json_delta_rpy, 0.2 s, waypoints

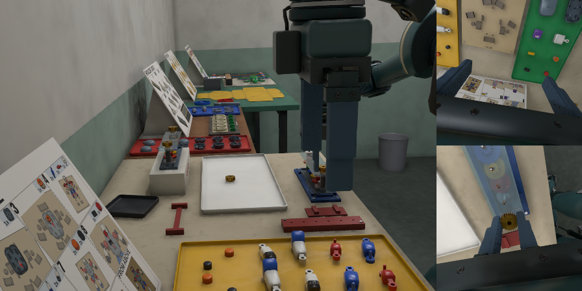R 285 -282 81, 0 -1 -100, -100 7 0, 23. L 426 376 305, 0 0 -100, 0 100 0, 110. Base. Camera 514 790 429, 2 -97 -26, -100 -1 -4

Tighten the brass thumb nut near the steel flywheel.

{"right": {"position": {"x": 0.1, "y": -0.2, "z": 0.0}, "rotation": {"roll": -0.1, "pitch": 0.0, "yaw": -2.1}, "grip": 0.15}, "base": {"forward": 0.0, "left": -0.2, "turn_left": 0.0}}
